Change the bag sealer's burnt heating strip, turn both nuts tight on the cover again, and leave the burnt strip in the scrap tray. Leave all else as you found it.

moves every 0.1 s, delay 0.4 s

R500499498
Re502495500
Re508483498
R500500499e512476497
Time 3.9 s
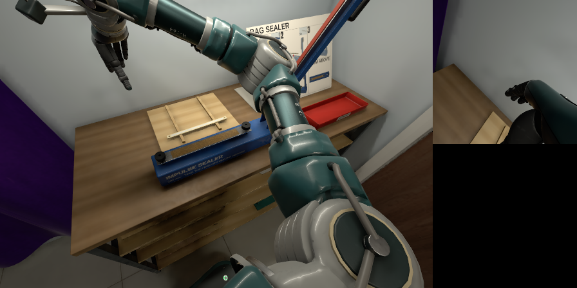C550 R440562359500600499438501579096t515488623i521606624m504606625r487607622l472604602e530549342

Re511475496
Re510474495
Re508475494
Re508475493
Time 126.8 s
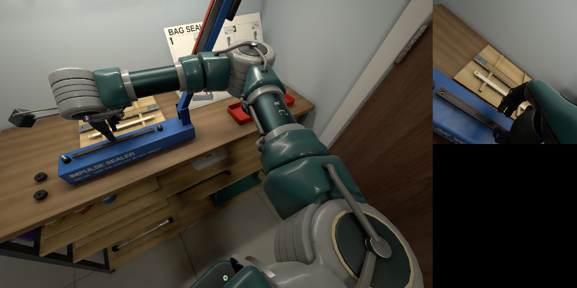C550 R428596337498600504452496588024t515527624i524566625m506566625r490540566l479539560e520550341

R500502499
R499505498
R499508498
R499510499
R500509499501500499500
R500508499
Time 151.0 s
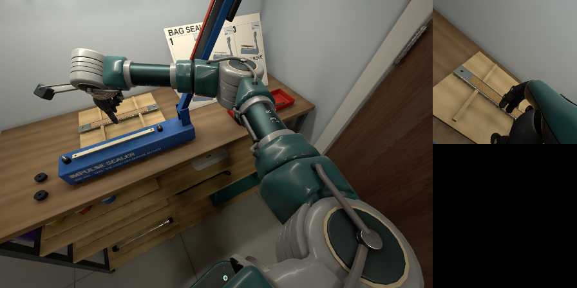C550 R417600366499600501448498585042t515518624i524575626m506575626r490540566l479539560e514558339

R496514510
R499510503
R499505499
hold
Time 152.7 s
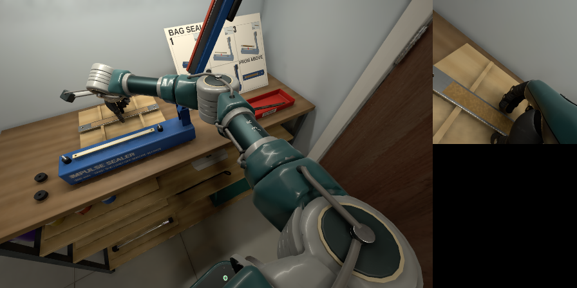C550 R411616380499600501452499588042t515518624i524575626m506575626r490540566l479539560e505565336

R500500499t500505500i500494500m500494500
Rt500504500i500495500m500495500
Rt500504500i500496500
Rt500503499i499498499m500498499
Rt500508498i499496499m500496498r500500498l500500498
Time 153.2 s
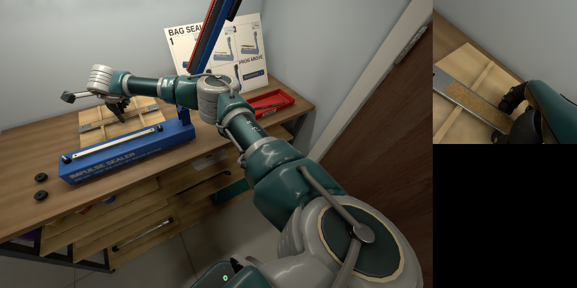C550 R411616380499600501452498588032t515522624i524570626m506570626r490540566l479539560e505565336

Rt501512497i499495498m500495497r500500497l501500497
R500498499m500495498r500500497
R500497499t501512497i499494498m500494498r500500497l501501497
R500495499t501512498r500500497
R500493498r500500497l500500498
R500492499i500494499r500500497l500500498
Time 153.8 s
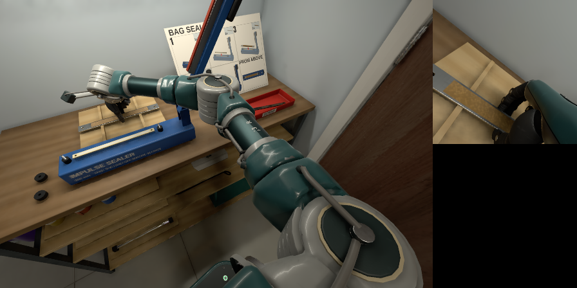C550 R411616380499600501452499588028t515524624i524567625m506567625r490540564l479539557e505565336

R500492499
R500492499r500501497l500501498
R500492498
R501492498
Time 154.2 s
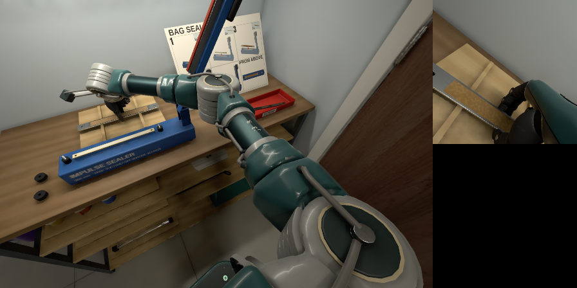C550 R411614380499600501452498588027t515524624i523567625m506567625r490540560l479540554e505564336

R501491499r500501499l500501499
R500493499
hold
Rr499501499
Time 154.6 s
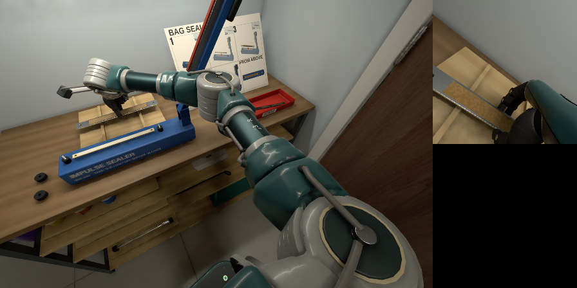C550 R411611380499600501452499588027t515525624i524567625m506567625r490541557l478541552e505562336

R500499499
hold
R502497494
R505493486e508503502
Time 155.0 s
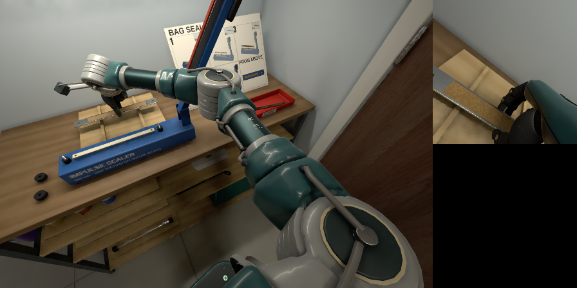C550 R411609380499600501452499588027t515525624i524567625m506567625r490542556l478542551e505561336

R509487476e513500505
R513483465499501500500
R517479457
R519475450
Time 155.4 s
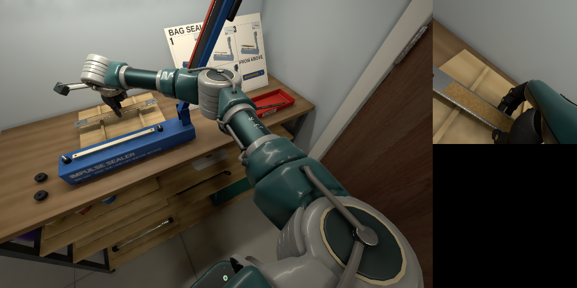C550 R412609378499600501452498588027t515525624i524567625m506567625r490542556l478542551e507562337

R519475448498500499500
R519476450
R517479455498500500500
R515485461
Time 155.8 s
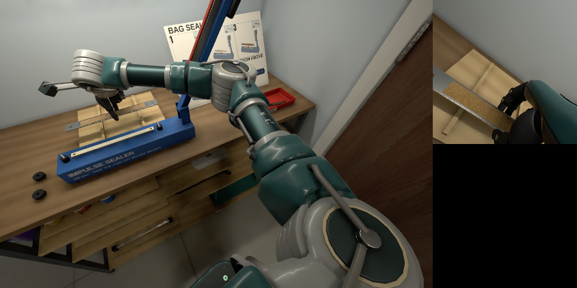C550 R418599362498600501453498588027t515525624i524567625m506567625r490542556l478542551e515557340

R511493469498501499500
R508502477
R504508485
R502512492
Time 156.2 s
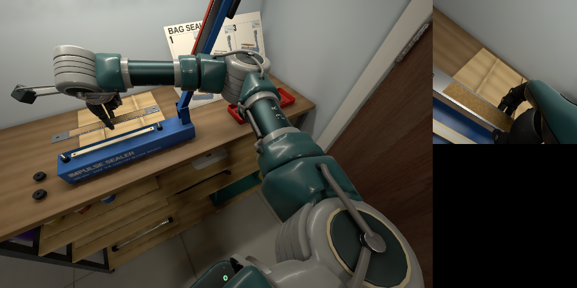C550 R426590343498600499453499588027t515525624i524567625m506567625r490542556l478542551e519553341

R501510497
hold
R500500499
hold
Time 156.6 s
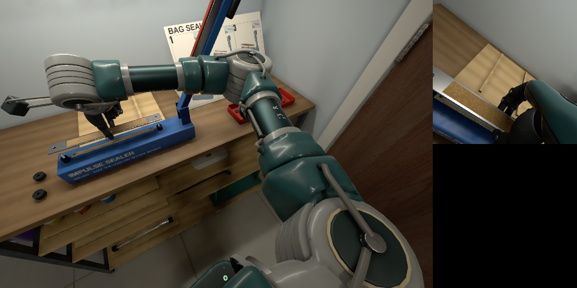C550 R428593337498600498454501589027t515525624i524567625m506567625r490542556l478542551e520554341

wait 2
R500500499501499501500
R500502498
R500503498
R500503498
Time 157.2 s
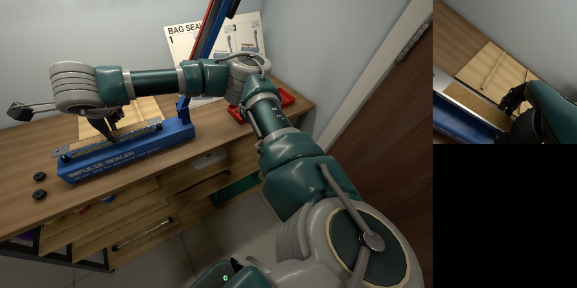C550 R428594337499600498454501589027t515525624i524567625m506567625r490542556l478542551e520555341

R500502499
R500501499
hold
hold
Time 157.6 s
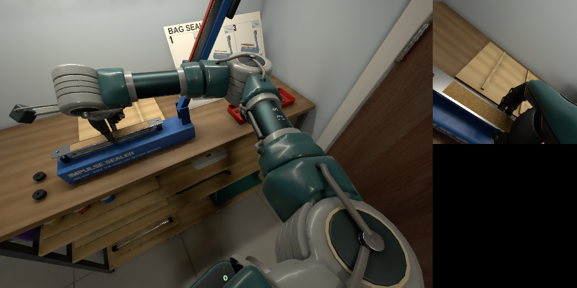C550 R428595337498600499453500588027t515525624i524567625m506567625r490542556l478542551e520555341

hold
R500501498
R500502498
R500504499500499500500
R500505499
R500505499
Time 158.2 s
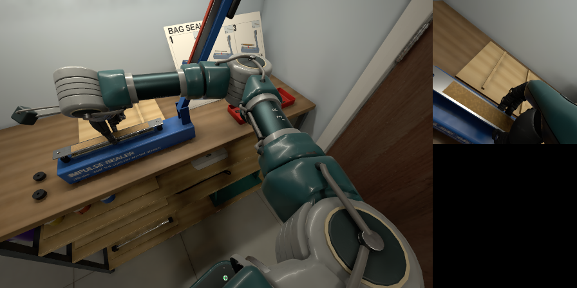C550 R428596337498600499453500588027t515525624i524567625m506567625r490542556l478542551e520556341

R499505498
R499504499
R500502499
hold
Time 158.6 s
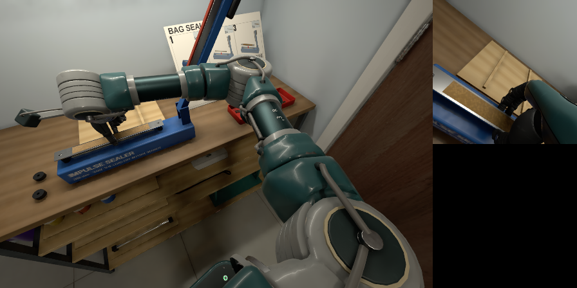C550 R428598337498600499452500588027t515525624i524567625m506567625r490542556l478542551e521557341

Rt502513497m500495499r500501500
hold
Rt501510498i499496499m500496499
Rt500503500i500498500m500499500r500499500
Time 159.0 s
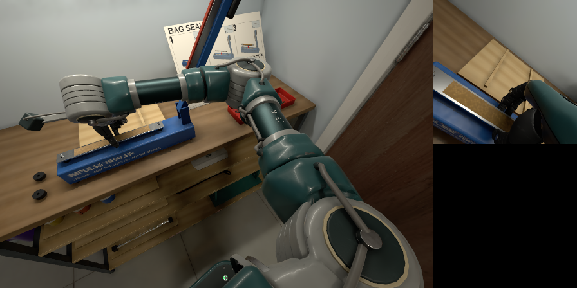C550 R428600337498600499452500588027t515525624i524567625m506567625r490542556l478542551e521557341

Rt500499500i500501500m500500499
Rt500499500i500501500m500501500
Rt500498500i500502500m500502500
Rt500498500i500502500m500503500
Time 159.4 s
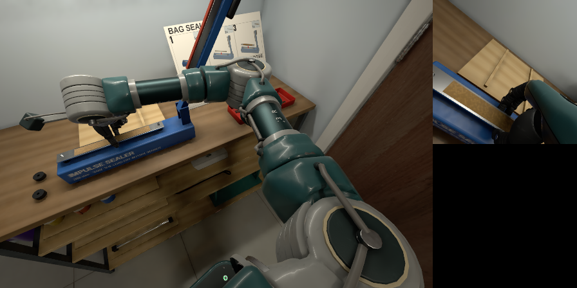C550 R428600337498600499452500588028t516524625i524568625m507568626r490543556l478542551e521557341

Rt500497500i500504500m500504500
Rr500499502l500499502
Rt500499500r500497503
Rr500499506l501498505
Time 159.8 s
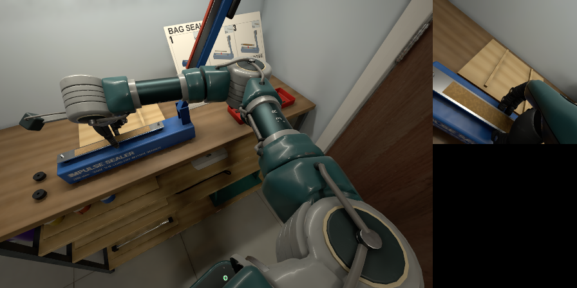C550 R428600337498600499452500588033t516522625i524570626m507570625r490542556l478542551e521557341

R500499498r500500504l500499504
R500493498r500500503l500500503
R500486499r500500502l500500502
R500482499r500500502
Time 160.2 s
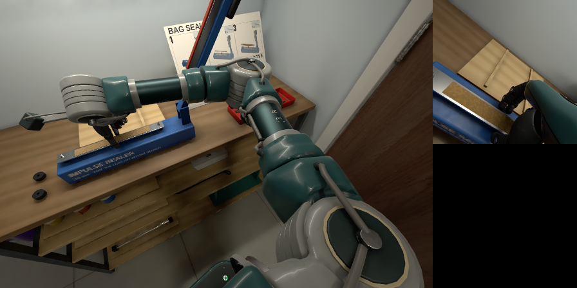C550 R428600337498600499452500588038t515520625i524573626m507573625r490540560l478540554e521557341

R500483499r500500502l501500501
R500489499r500500502l501500501
R499495499
Rl500499501
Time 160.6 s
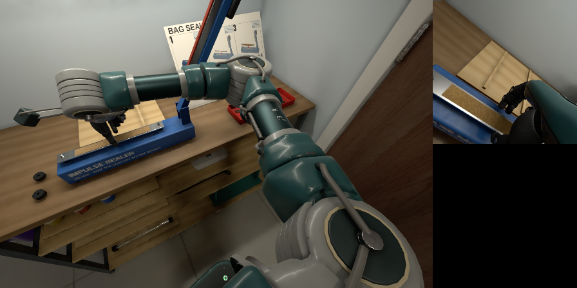C550 R428595337498600499452500588038t515520625i524573626m507573625r490540564l478540558e521555341

hold
hold
Re503489500
Re504476499
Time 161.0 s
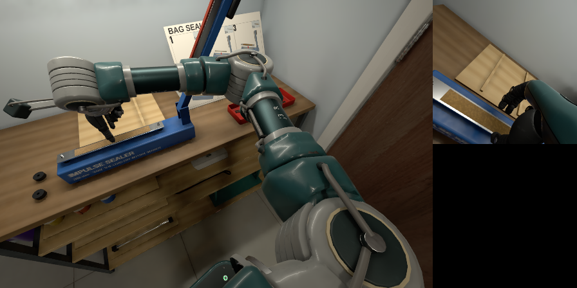C550 R428592337498600499452500588038t515520625i524573626m507573625r490540566l479539559e520554341

Re502469497
Re503468496
Re501468494
R501500499e501469493
Re500474493
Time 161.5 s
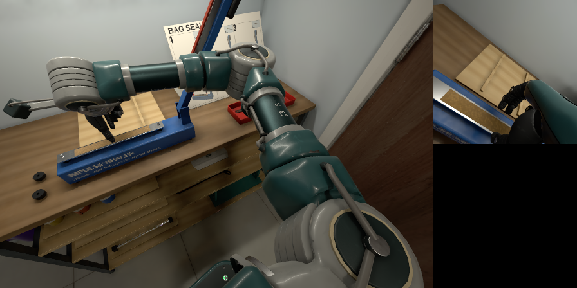C550 R428592337498600499452500588038t515520625i524573626m507573625r490540566l478539559e521545340

hold
hold
hold
hold
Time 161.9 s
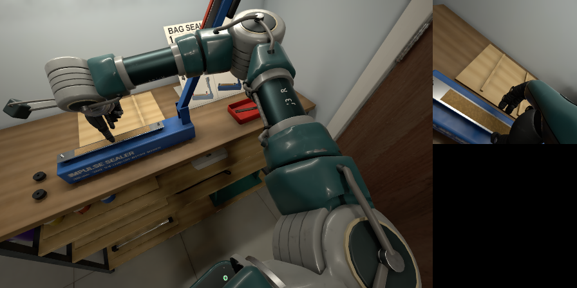C550 R428592337498600499452500588038t515520625i524573626m507573625r490540566l478539559e521533337

Ri499502500
Rt499494501i498509502m499493497
Rt499483501i495520501m498478480
Rt500474499i495526498m499472460
Rt500475497i494522496m501481461
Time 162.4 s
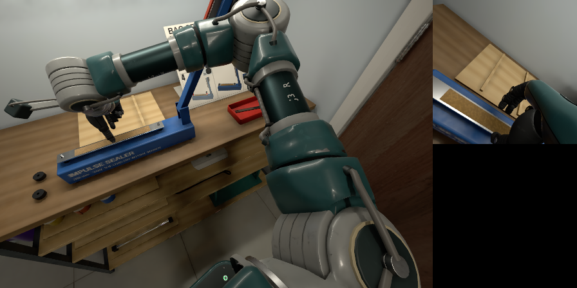C550 R428592337498600499452500588038t515520625i524573626m507573625r490540566l478539559e521532337

Ri496512497m501494473
Rm501499490
Ri499501500m500500495
hold
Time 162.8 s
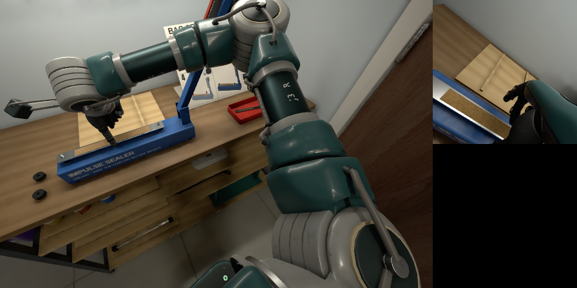C550 R428592337498600499452500588066t515492624i517603624m506543583r490540566l478539559e521532337

hold
hold
R493499494500501500500t501510502i500495502
R484499488t501516502i500490502
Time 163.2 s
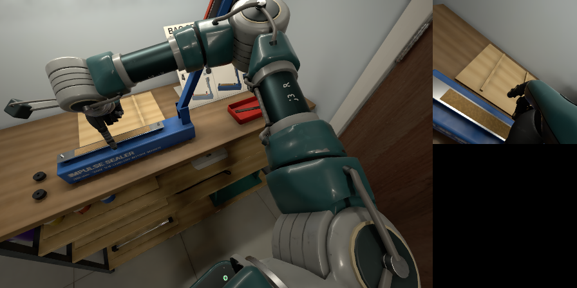C550 R428592337498600499452500588072t515488623i515606624m506543575r490540566l478539559e521532337

R472499480500503500500t500515501i500489501
R464499475500505499500t500511500i500488500
R457500471500506499500t500510500i500489500
R453501470501506499500t500513500i500488500
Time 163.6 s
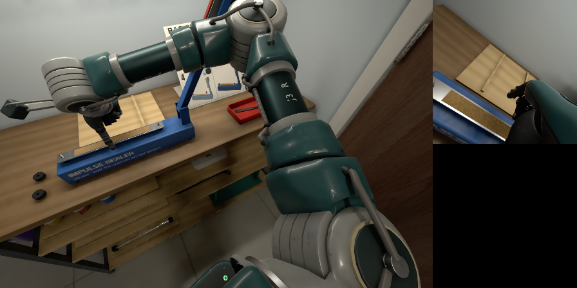C550 R425592335498600499453500588060t515497625i515600625m506543575r490540566l478539559e517532336

R452503473501505500500t500511500i500489500
R453505477501504500500t500503500i500490500
R455510483t500501500i500495500
R455514487500499500500t500502500i500497500e461521474
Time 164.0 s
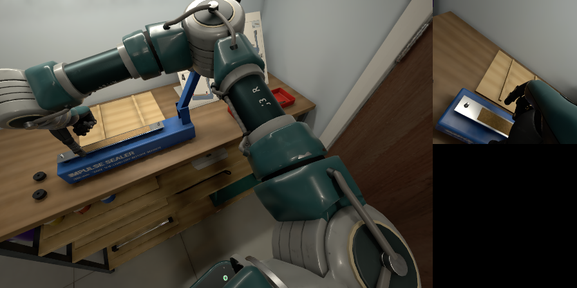C550 R408592324499600499460501592036t515512625i515584626m506543575r490540566l478539559e497531329

R456519492500497500500t500500499i500497500m500501499e465535477
R459521495501497500500t500505499i500492499m500501498r500500499l501500499e468545477
R468523498t500501500i499500500m501500500r500500501l501500500e476541479
R478521499501499501500m500500501r500500501e483532483
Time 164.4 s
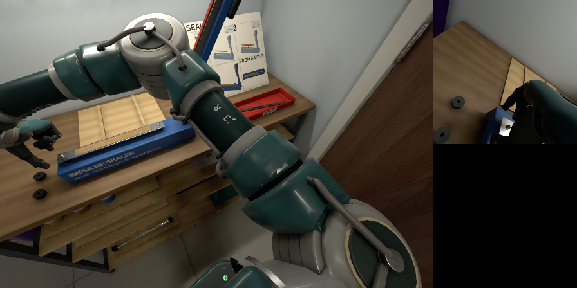C550 R386597316500600499462501593026t515518625i516575626m506543575r490540566l478539559e478537317

R489518500m500500501l500500501e491524491
R496515500i500501500e497516496
R500509501e499508499
Re500503500
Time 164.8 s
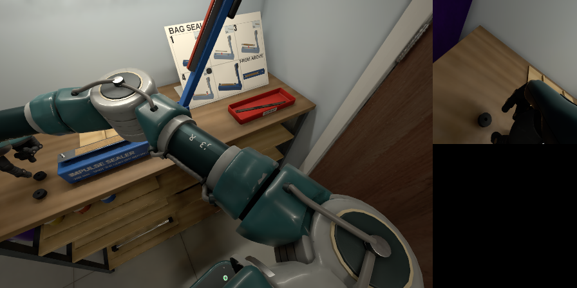C550 R374607315501600499460501592024t515519624i515574626m506544574r490540566l479539559e467553308

hold
hold
R501502499t500501500i500499500
R501505499500499500500t500506499i500494499m500500499r500500499l500500499
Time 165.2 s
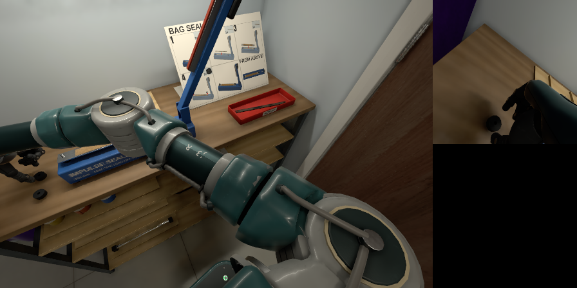C550 R374610315500600499460501592025t515519625i515574626m506544574r490540566l479539560e467557307

R501508499t500502500i500498500m500500499l501500500
R501510499500499500500t500504499i500496499l500500499
R501512499500499500500t500499500i500501500m500500501l500500501
R501511500
R501506500r500500501
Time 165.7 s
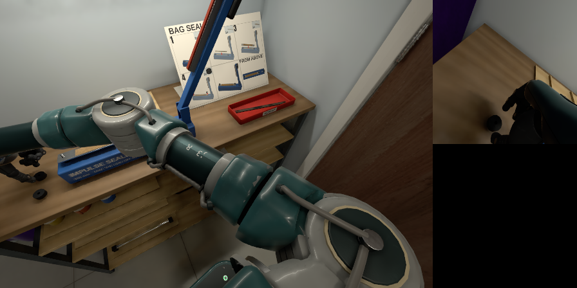C550 R374611315500600499459501591020t515522624i515571625m506544574r490540566l479539559e467558308

R501502499
hold
Rl500500499
Rt500502500i500498500
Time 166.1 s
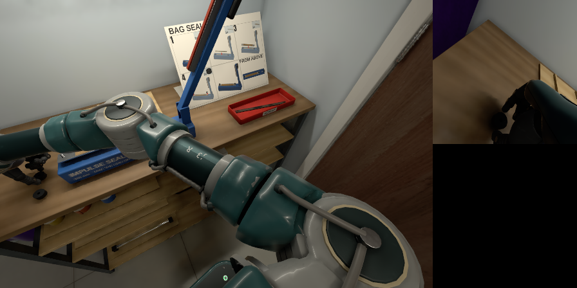C550 R374616315500600499458501591020t515522624i515572625m506543574r490540566l479539560e467560308

Rt500504500i500496500
Rt500504500
Rt500504500i500496500
Rt500503500i500496500
Rt500503500i500496500
Rt500499500i500499500
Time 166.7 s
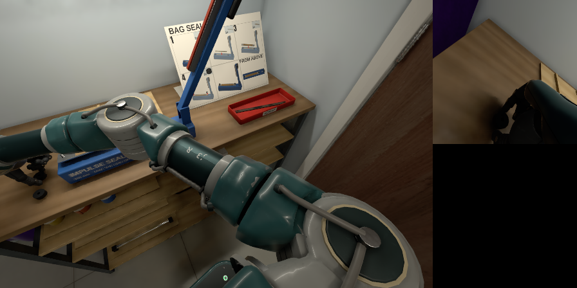C550 R374616315500600499458501591017t515524624i515570625m506543574r490540566l478539559e467560308

Rt500506499i500494499m500500499r500501498
Rt501512497i502488497m500500497r500500497l501500497
Rt501516495i502485495r500500497
Rm500500497r500500497
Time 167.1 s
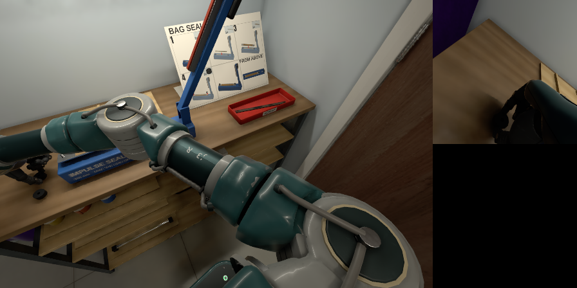C550 R374616315500600499458501591013t515527624i515566626m506543574r490540566l478539559e467560308

R501497500t501516496i502484495m500500497r500500497l501501497
R501495500m500500497r500500497
R500493500m500500497r500500497l500501498
R500491499m500500497r500501497l500500498
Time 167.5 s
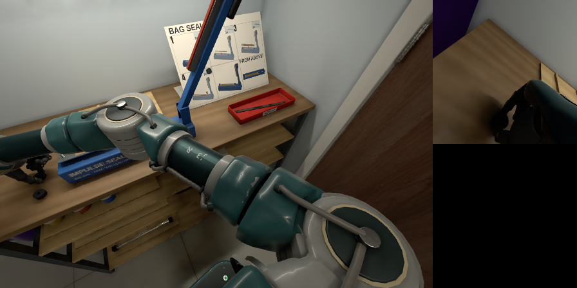C550 R374616315500600499458501591010t516529624i516565625m506544572r490540563l479539557e467560308

R501489499
R501488499t501516495m500500497r500501498l500501498
R501492499
hold
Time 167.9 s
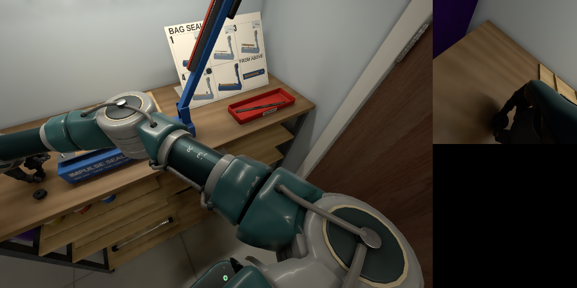C550 R374614315500600499459501591010t516529624i515565625m506544568r490540560l479540554e467559308

Rm500501498r499501499l500501499
hold
hold
Rr500501499
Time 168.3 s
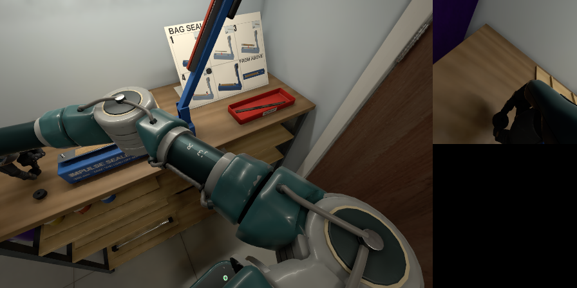C550 R374611315500600499458501591010t516529624i515565625m507544564r490541557l478541552e467557308

hold
R501500500
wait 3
R502491499500498500500
R503482500500495500500
R508475501500491500500
R513473502500486500500
R519471505500479500500
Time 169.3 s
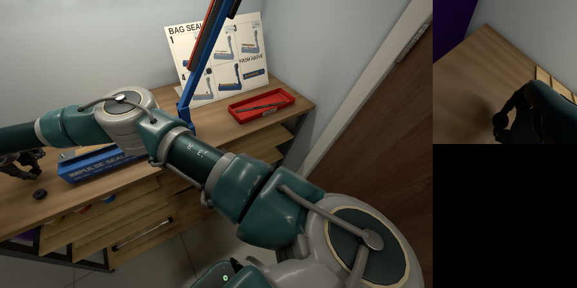C550 R374611315500600499458501591010t516529624i515565625m507545563r490543556l478542551e467556308

R523470506500475500500e534491532
R526473506500473500500
R525476506500472500500
R526481507500471500500
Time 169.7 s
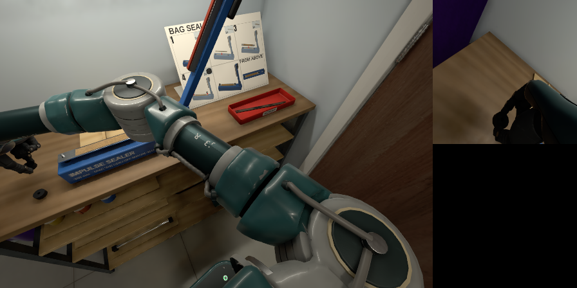C550 R379599317500600499440501580010t516529624i515565625m507545563r490543556l478542551e476550317

R528485507500473500500
R528492507499477500500
R524497506499482500500
R515504503500489499500
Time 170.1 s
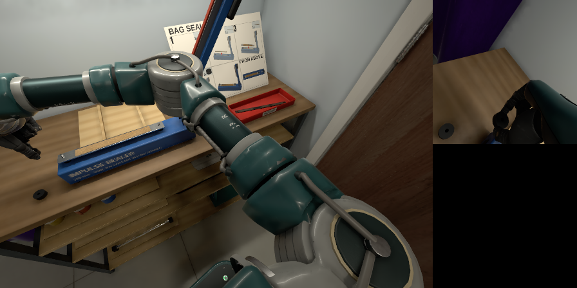C550 R388590319500600500416500554010t516529624i515565625m507545563r490543556l478542551e491548329

R507507500500495499500
R502507499
hold
R500500499500500500500
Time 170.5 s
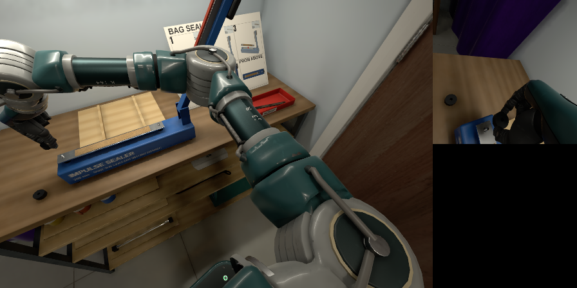C550 R398587322500600500403500526010t516529624i515565625m507545563r490543556l478542551e502550335

hold
R500500498
R499501497
R499503496
